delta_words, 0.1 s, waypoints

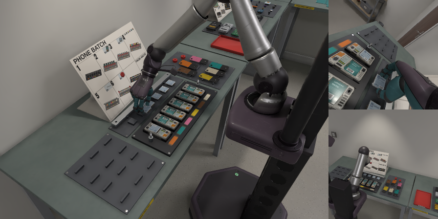R -83 698 796, -4 100 3, -52 0 -85, 33, tips 14 23 124, 24 70 126, 7 71 125, -10 42 56, -22 42 51. Camera 737, 0 67 75, 100 0 0

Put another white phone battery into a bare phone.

R right 38 up 1 near 24 tipaway 2 tipleft 4 close 14t502511497i499494498m500494499r500500500l501500501
